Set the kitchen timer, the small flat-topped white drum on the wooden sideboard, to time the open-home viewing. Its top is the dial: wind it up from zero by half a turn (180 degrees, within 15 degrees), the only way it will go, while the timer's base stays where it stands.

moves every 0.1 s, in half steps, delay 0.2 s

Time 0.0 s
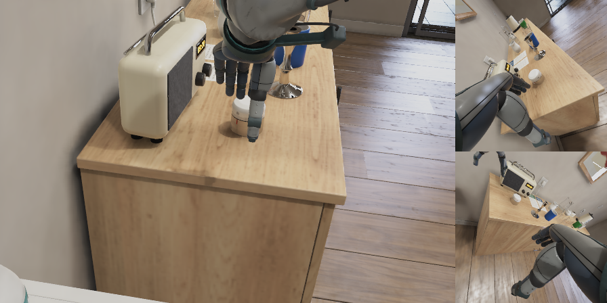C534 R617563399500600500433500575093t515490622i521603619m504605623r487605619l472601598e713494353 L512576399500600500502500400093t515510622i521397619m504395623r487394619l472398598e585496353

hold
Le509512517
Le521530545
Le527544560
Le526554561
Le522560559
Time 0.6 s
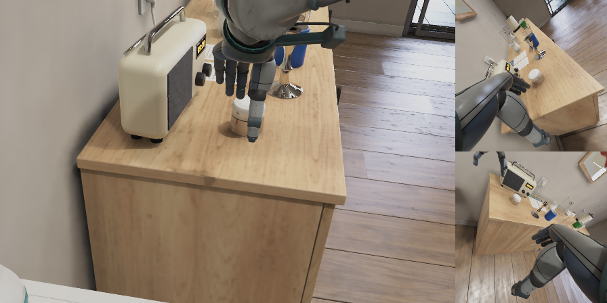C534 R617563399500600500433500575093t515490622i521603619m504605623r487605619l472601598e713494353 L512576399500600500502500400093t515510622i521397619m504395623r487394619l472398598e588501361

Le517564552
Le513568548
Le510572546
Le505572542
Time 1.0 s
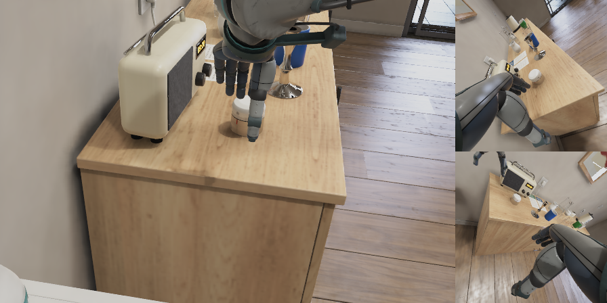C534 R617564399500600500433500575093t515490622i521603619m504605623r487605619l472601598e713494353 L512576399500600500502500400093t515510622i521397619m504395623r487394619l472398598e593515373

Le500574536
Le496578530
Le494578523
L500502513500492500500
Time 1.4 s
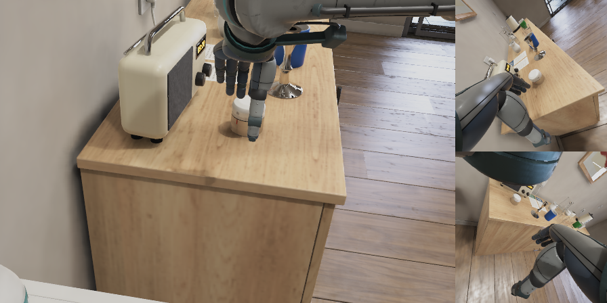C534 R617564399500600500433500575093t515490622i521603619m504605623r487605619l472601598e713494353 L512576399499600500502500400093t515510622i521397619m504395623r487394619l472398598e593532381

L499500530500484500500e508548512
L501500544501476498500
L503504554500470500500
L506506561500466500500
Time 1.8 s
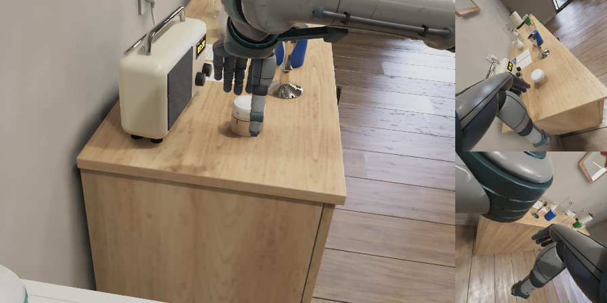C534 R617563399500600500433500575093t515490622i521603619m504605623r487605619l472601598e713494353 L512576405500600500513500401093t515510622i521397619m504395623r487394619l472398598e594544384

L509506563500464500500
L509506563500466500500
L506506563502466501500
L504508562502466501500e515542497
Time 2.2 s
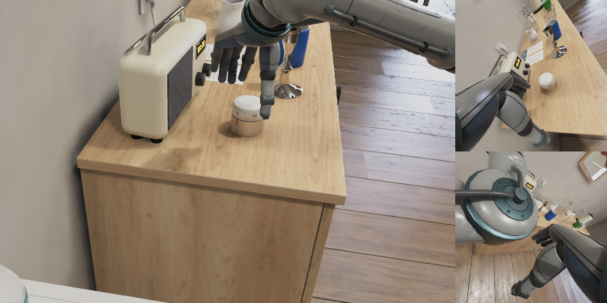C534 R617564399500600500433500575093t515490622i521603619m504605623r487605619l472601598e713494353 L514577418501600499538499407093t515510622i521397619m504395623r487394619l472398598e600554385

L506512561502464501500e510540497
L506514561502464501500e508532496
L506516561500466503500e502526497
L503522554500466500500e500524497
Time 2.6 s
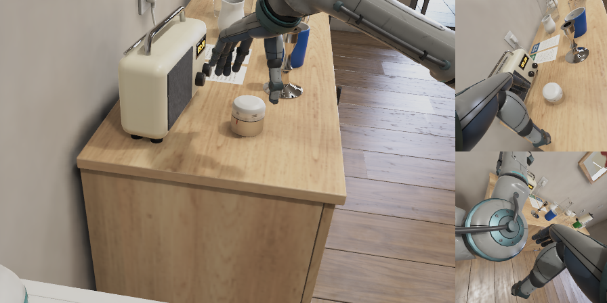C534 R617563399500600500433500575093t515490622i521603619m504605623r487605619l472601598e713494353 L515579432500600500561500421093t515510622i521397619m504395623r487394619l472398598e602562384

L503530548500466500500
L504528544502472501500
L505524535502478501500
L505516519502486501500
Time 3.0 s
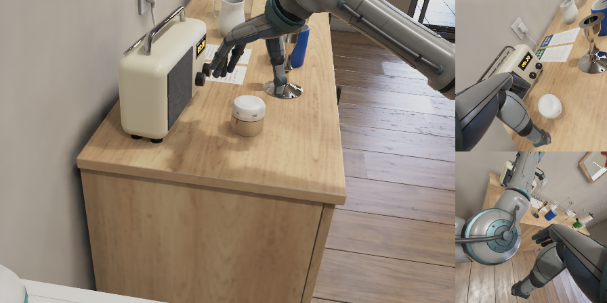C534 R616564400500600500433500575093t515490622i521603619m504605623r487605619l472601598e713495353 L515585443500600499578499438093t515510622i521397619m504395623r487394619l472398598e601567384

L502506507
L502502501500498500500
hold
hold
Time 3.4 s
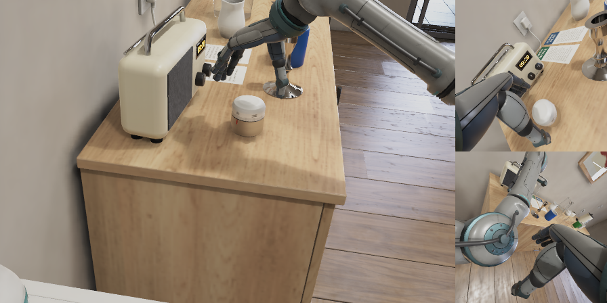C534 R617563399500600500433500575093t515490622i521603619m504605623r487605619l472601598e713495353 L516587446500600500582500443093t515510622i521397619m504395623r487394619l472398598e601568383

L502512501t500495500i500504501m500505500r500505500l500503502
L504528501
L504542501t500495500m500505500r500505500l500503502
L503544500t500495500m500505500r500504500l500503502
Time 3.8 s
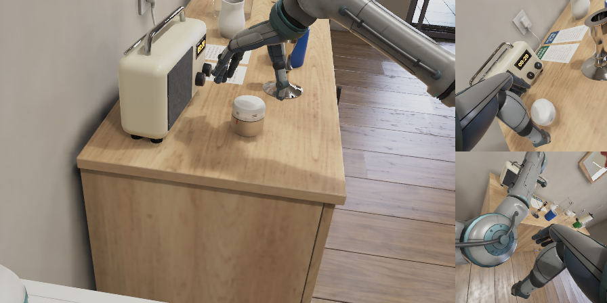C534 R617563399500600500433500575093t515490622i521603619m504605623r487605619l472601598e713495353 L516590446500600500582500443092t515506622i521400620m504399623r488398620l472401600e602570383

L501538498t500496500r500504500l500503502
L498526499i500503501m500503500
L498512499i500504501
hold
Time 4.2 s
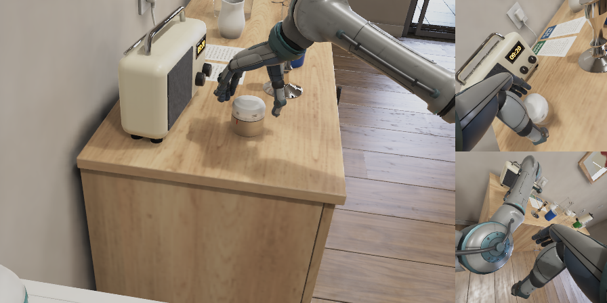C534 R617564399500600500433500575093t515490622i521603619m504605623r487605619l472601598e713495353 L517598446500600500582500443084t515502622i521401620m504403623r488403620l472404601e603574382

hold
Lt500494500i500516502m500506500r500505500l500505502
Lt500488500m500512500r500511500l501510504
Lt500488500m500512500r500511500
Lt500490500i500502500m500512500r500511500l500508503
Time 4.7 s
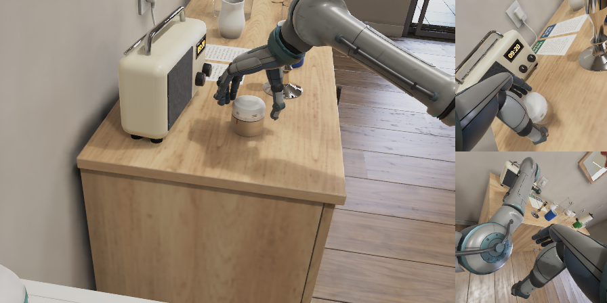C534 R617564399500600500433500575093t515490622i521603619m504605623r487605619l472601598e713495353 L517599446500600500582500443074t515499622i521412622m504407623r488406620l472407603e603574382

Lt500493500m500505500r500504500l500504501
Lt500505500i500501500m500500499r500506500l500505501
Lt501487499i499511500m500505499r500506500l500505501
Lt502467493i499522498m500511498
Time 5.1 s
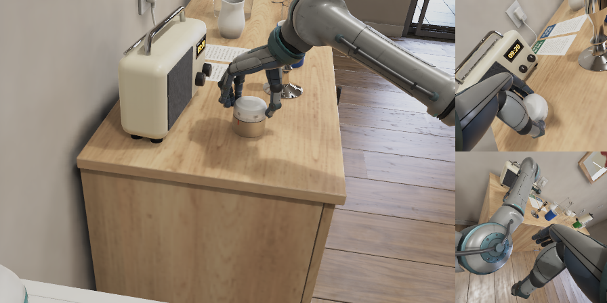C534 R617564399500600500433500575093t515490622i521603619m504605623r487605619l472601598e713495353 L517598446500600500582500443058t515490622i521417623m504417623r488417620l472416606e603574382

Lt504452484i499529495m500515497
L500502500t504454484m500515497
L499504502t504453481i499533493m501520496r500505500l500505501
L499508502t504454482i499532493r500508499
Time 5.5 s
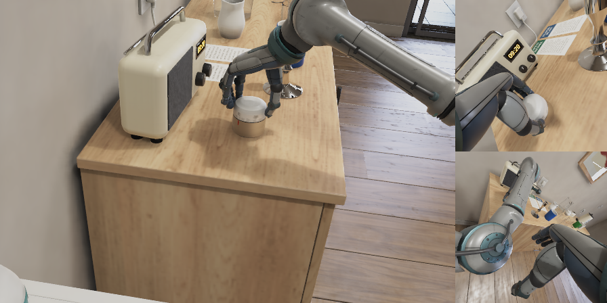C534 R617563399500600500433500575093t515490622i521603619m504605623r487605619l472601598e713495353 L517598446500600500582500443053t516487623i521420623m503417623r488423620l472421607e603574382

L499512502500504500500t503456484i500531494m501519497
L499514502500528500500t502462487i500526495m501517497e494506498
L499514502500554500500t500469491i500522497m501513498r501505499e484500500
L497514500500574500500t499477494i499517498m501511498r501503499e473490504
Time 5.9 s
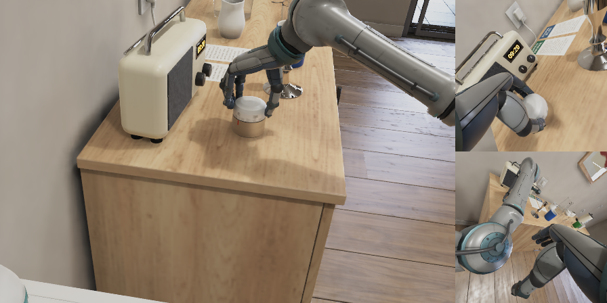C534 R617563399500600500433500575093t515490622i521603619m504605623r487605619l472601598e713494353 L517598446500600500577500436053t516487623i522420623m504418623r487425620l472426608e602574382

L498512499498590499500t498484497i499513499m500508499r500502500e457484506
L498512499500600500500t497489498i499510499m500507499r500501500e437480506
L498512499501604498500t497493498i499509499m500506499r500501500e420478501
L498512499501600498500t497491498m500506499e408478494
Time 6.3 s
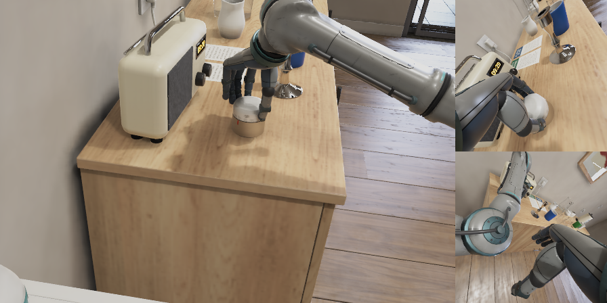C534 R617563399500600500433500575093t515490622i521603619m504605623r487605619l472601598e713494353 L517599445499600499524499403055t517489623i521420623m504418623r487425620l472426608e593570383

L496512499501596498500t497486497i500512499m500507499e402478486
L496512499501584498500t497484497m500508499e405476481
L496514499501568498500t497483496i500513499e416478477
L497514500501540498500t496482496i499514499r500501500
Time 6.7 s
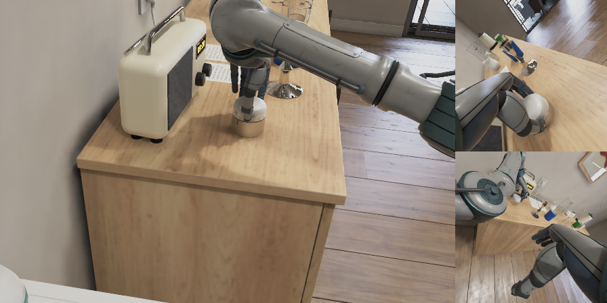C534 R617564399500600500433500575093t515490622i521603619m504605623r487605619l472601598e713494353 L517599445499600500456499410055t517489623i521420623m504418623r487425620l472426608e574565381

Lt496481496m501509499
Li499515499
Lr501502500
L498512503t497486497i500511499m500507499
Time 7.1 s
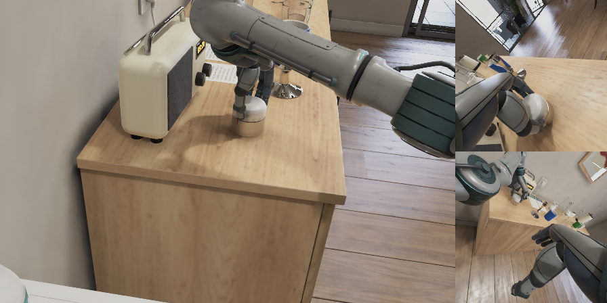C534 R617563399500600500433500575093t515490622i521603619m504605623r487605619l472601598e713494353 L517599444500600501441500419054t516489623i521420623m504418623r487425620l472426608e567562378

Lt499495500i500504500m500502500r500501500
L496508505t500501500i500499500m500499500r499499500l500499500
L498506503t500503500i499497500m500497500r499496500l500497500
L499504502498496499500t499505500i499495500m500495500r500494500l500494499
L499500502500474500500t499514499i500484498m500485500r500481500l500483496
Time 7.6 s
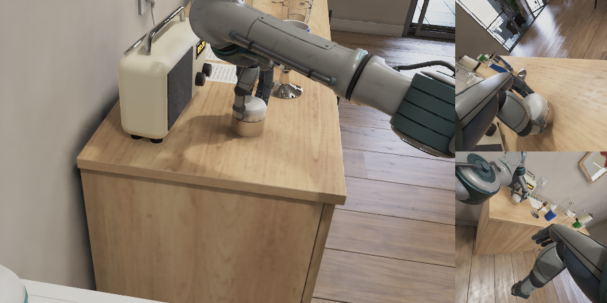C534 R617564399500600500433500575093t515490622i521603619m504605623r487605619l472601598e713494353 L517599445500600500441500419058t517491623i522418623m504416623r487424620l472425608e567562378

L502496501500448500500t499512499i500486498m500488500
L505498504500426500500t499506499i500491499m500492500r500486499
L503500505499410502500l500493497e597530516
L500500503499404502500t500498500i500501500e595530509
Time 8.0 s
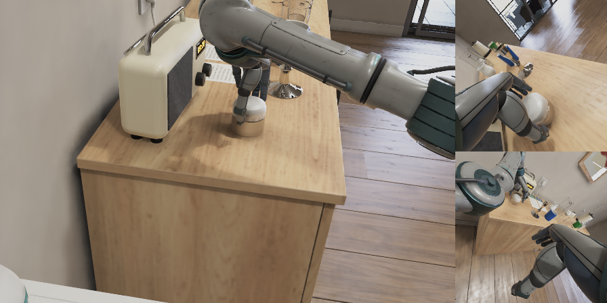C534 R617563399500600500433500575093t515490622i521603619m504605623r487605619l472601598e713494353 L517599445500600500473500404084t515503622i521404621m504404623r487406620l472409604e579566382

L500500503500398500500t500499500m500501500e588526501
L500498503500400500500e572524496
L499496504499406502500e553520494
L498500503499418502500e533518493
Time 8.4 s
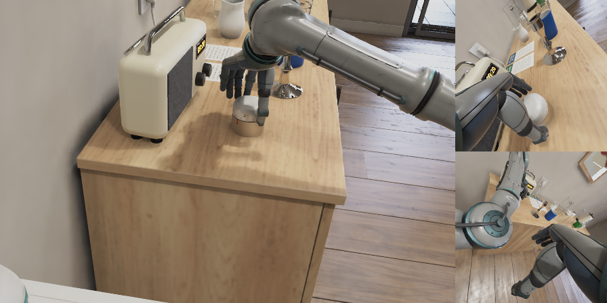C534 R617563399500600500433500575093t515490622i521603619m504605623r487605619l472601598e713494353 L517599446501600500546500411082t515501622i521405621m504404623r487403619l472405602e598571383

L496498505500434503500e518514494
L498500503500464503500
L502500501499488502500
hold
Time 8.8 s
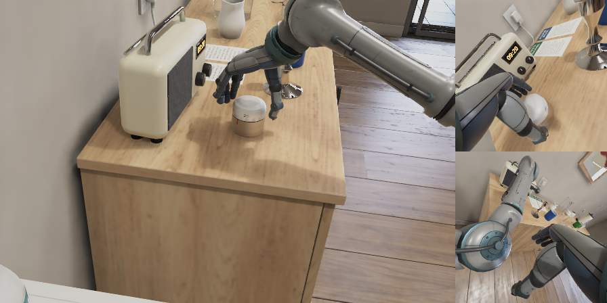C534 R617563400500600500433500575093t515490622i521603619m504605623r487605619l472601598e713494353 L516598446500600500582500442082t515501622i521405621m504404623r487403619l472405602e602574382

hold
Lt500494500i500515502m500505500r500507500l500505502
Lt500488500m500511500r500513500l500510504
Lm500511500r500513500
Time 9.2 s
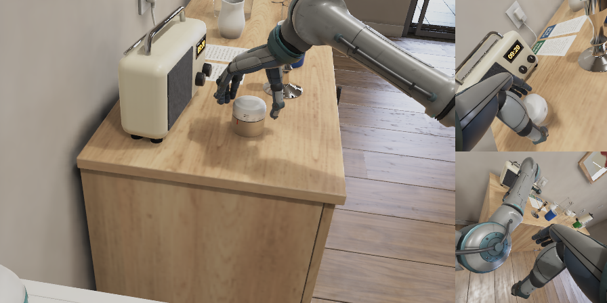C534 R617564399500600500433500575093t515490622i521603619m504605623r487605619l472601598e713494353 L517598446500600500582500443079t515500622i521407622m504405623r487404619l472406602e602574382

Lt500490500i500505500m500511500r500512500l500508503
Lt500493500i500498500m500505500r500505500l500504501
Lt500503500m500502500r500504500l500504501
Lt501487499i499509500m500505499r500502500l500504501
